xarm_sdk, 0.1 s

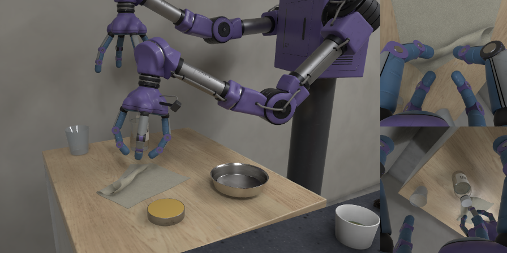R 737 0 275, 0 0 -100, -36 93 0, 195, tips 0 -110 179, 109 0 179, 0 109 179, -109 0 179. L 716 324 74, 19 16 -97, 4 98 17, 52, tips 0 36 179, 36 0 179, 0 -36 179, -35 0 179. Camera 721 1176 401, -17 -94 -29, -99 17 0
right.set_servo_cartesian([737.2, 0.2, 275.0, 180.0, 0.0, -158.9])
right.set_gripper_position(850)
right.move_thumb(0.0, -109.6, 178.9)
right.move_index(109.4, 0.0, 179.0)
right.move_middle(0.0, 109.4, 179.0)
right.move_ring(-109.4, 0.0, 179.0)
left.set_servo_cartesian([715.8, 324.4, 74.5, 169.8, 10.2, 175.6])
left.set_gripper_position(226)
left.move_thumb(0.0, 35.6, 179.3)
left.move_index(36.1, 0.0, 178.7)
left.move_middle(-0.3, -35.9, 178.9)
left.move_ring(-35.3, -0.3, 178.9)

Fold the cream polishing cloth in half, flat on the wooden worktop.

right.set_servo_cartesian([737.3, 0.2, 274.9, 180.0, 0.0, -158.9])
left.set_servo_cartesian([714.2, 321.5, 74.5, 170.0, 9.8, 175.8])
left.set_gripper_position(224)
left.move_thumb(0.0, 35.7, 179.3)
left.move_index(35.5, 0.1, 178.5)
left.move_middle(-0.2, -35.4, 179.0)
left.move_ring(-35.7, -0.3, 179.6)
